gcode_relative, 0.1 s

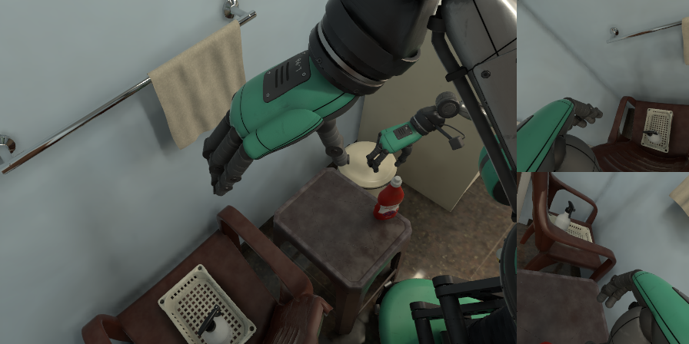R 249 -419 788, 11 3 -99, 97 21 11, 52, tips 15 13 124, 24 80 125, 6 81 125, -10 40 66, -22 39 60. L 512 -43 1328, -3 -1 -100, -100 0 3, 96, tips 15 12 123, 21 -106 124, 4 -106 125, -13 -107 122, -28 -104 102. Camera 495 170 1611, 12 -57 -81, -99 -4 -12

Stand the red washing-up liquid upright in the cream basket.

T1 G91 G1 X-9.9 Y1.4 Z-5.1 A-0.1 B0.0 C0.3 S52.3
